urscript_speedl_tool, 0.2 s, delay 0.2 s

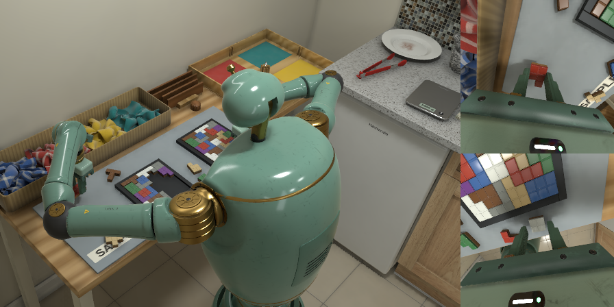R 153 1168 1331, 0 100 -1, 74 0 67, 40. L -370 1146 1084, -1 100 0, 83 1 -55, 31. Base. Camera 1215, 6 67 74, 100 -9 0

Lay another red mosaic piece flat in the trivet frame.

speedl(in_tool([0.000, 0.000, 0.000, 0.00, 0.00, 0.00]), a=5) # right
rq_move(163) # right
speedl(in_tool([0.096, 0.033, 0.000, 0.00, 0.00, 0.70]), a=5) # left
rq_move(190) # left
set_base([0.000, 0.000, 0.00])
